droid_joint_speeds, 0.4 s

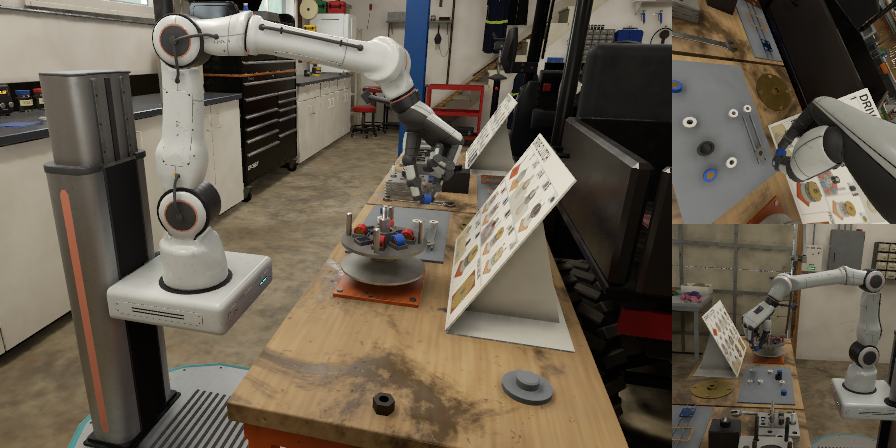R joints -11 -4 104 -11 57 -44, 578 113 126, 0 -23 -97, 82 55 -13, 3, tips 21 49 176, 22 83 178, 9 63 89, -15 60 80, -32 59 72. Torso joints 317. Base. Camera 647 -954 419, -23 91 -33, 97 25 1

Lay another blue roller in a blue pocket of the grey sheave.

[-0.19, -0.02, -0.06, -0.83, 0.19, 1.05, 1.00, 0.000, 0.000, 0.000, 0.000, 0.000, 0.000, 0.000, 0.000, 0.000, 0.000, 0.000, 0.000, 0.000, 0.000, 0.000, 0.000, 0.000, 0.000, 0.000]
